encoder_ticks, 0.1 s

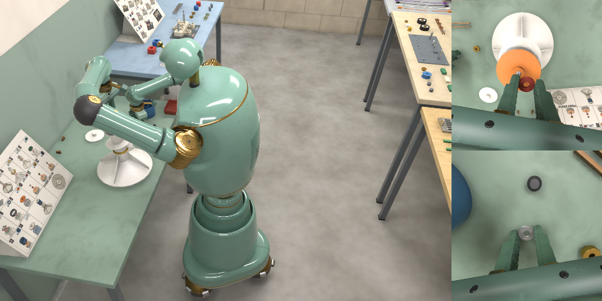R joints 58 50 -64 98 94 -102 29, 488 -286 732, 0 0 -100, -71 70 0, 22. L joints 135 14 -105 95 152 -99 91, 456 18 1055, -1 0 -100, 25 97 0, 23. Torso joints 247. Base. Camera -220 1119 1992, 13 -72 -69, -98 -19 0
2703,2613,1325,3164,3115,884,2384,22,3581,2203,854,3127,3780,922,3080,23,247,0,0,2048

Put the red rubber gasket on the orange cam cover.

2702,2612,1325,3162,3113,886,2382,16,3576,2182,856,3107,3778,925,3081,17,247,0,0,2048
